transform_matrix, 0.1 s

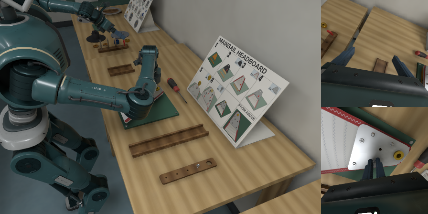R 470 -46 890, -1 2 -100, 81 59 0, 10. L 446 365 1030, 70 11 -71, 15 -99 0, 110. Base. Camera 168 -885 1541, 30 71 -63, 92 -39 0
right matrix: -0.588 0.809 -0.009 0.470 0.809 0.588 0.020 -0.046 0.022 0.004 -1.000 0.890; gripper: 0.010
left matrix: 0.702 0.152 0.696 0.446 0.109 -0.988 0.106 0.365 0.704 0.002 -0.710 1.030; gripper: 0.110
base: 0.000 0.000 0.000

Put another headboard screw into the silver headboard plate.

right matrix: -0.115 0.993 -0.008 0.470 0.993 0.115 0.016 -0.047 0.017 -0.006 -1.000 0.891; gripper: 0.000
left matrix: 0.702 0.152 0.696 0.445 0.109 -0.988 0.105 0.365 0.704 0.002 -0.710 1.030
